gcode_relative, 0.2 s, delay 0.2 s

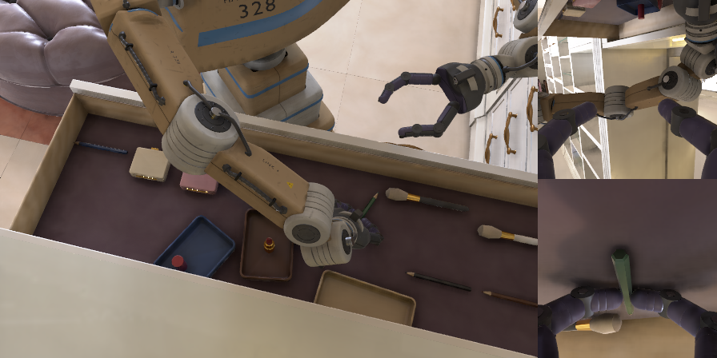R 496 -57 1, -18 59 -79, -96 -28 1, 6, tips 0 -12 130, 0 10 130. L 418 25 225, -17 -97 -17, 98 -17 0, 54, tips 0 36 146, 0 -35 146. Camera 660 -373 906, -34 20 -92, 52 85 0

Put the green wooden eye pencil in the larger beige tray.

T1 G91 G1 X0.2 Y-0.5 Z3.3 A0.0 B0.0 C0.0 S0.0
T2 G91 G1 X0.0 Y0.0 Z0.0 A0.0 B0.0 C0.0 S54.2
